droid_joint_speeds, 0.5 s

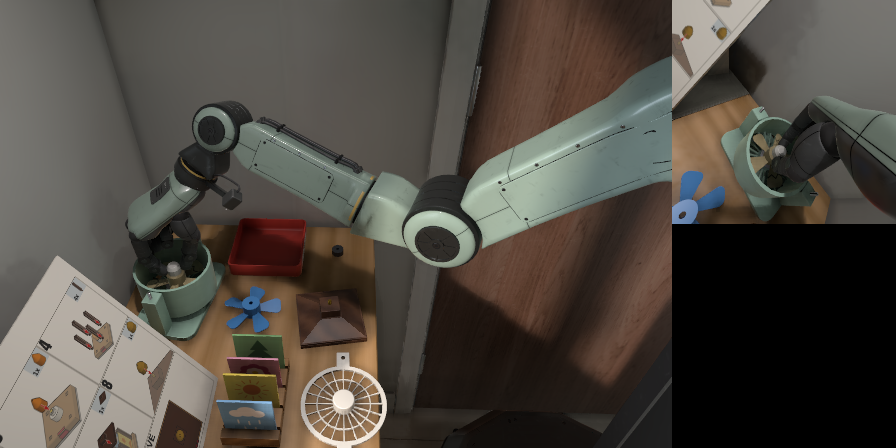R joints 21 38 71 22 -79 -40, 765 -163 836, 1 -3 -100, 94 35 0, 7, tips 20 37 148, 21 73 150, 8 53 78, -13 51 69. Torso joints 581. Base. Camera 468 411 1426, 3 -76 -65, -100 -4 0

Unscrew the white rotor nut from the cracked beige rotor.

[0.07, 0.24, -0.45, 0.31, -0.18, -0.78, 1.00, 0.000, 0.000, 0.000, 0.000, 0.000, 0.000, 0.000, 0.000, 0.000, 0.000, 0.000, 0.000, 0.000, 0.000, 0.000, 0.000]
